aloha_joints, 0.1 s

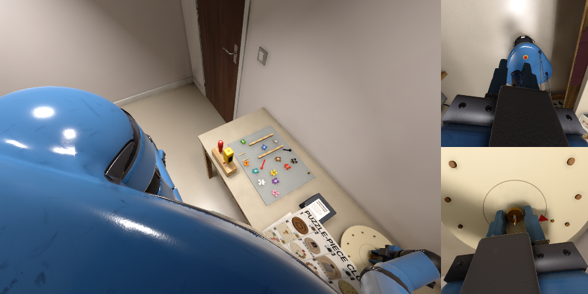R joints 50 30 43 0 -74 -132, 408 -603 48, 0 1 -100, 99 -13 0, 34. L joints 62 -8 122 0 -113 -22, 219 471 196, 0 0 -100, 64 -77 0, 26. Torso joints 828. Base. Camera 89 35 938, 45 27 -85, 52 -86 0
[1.074, -0.144, 2.121, 0.001, -1.977, -0.378, 0.28, 0.869, 0.527, 0.758, 0.003, -1.289, -2.309, 0.36, 0.828, 0.000, 0.000, 0.000]

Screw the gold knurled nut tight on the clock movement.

[1.074, -0.144, 2.121, 0.001, -1.977, -0.377, 0.28, 0.869, 0.528, 0.756, 0.003, -1.288, -2.303, 0.36, 0.828, 0.000, 0.000, 0.000]
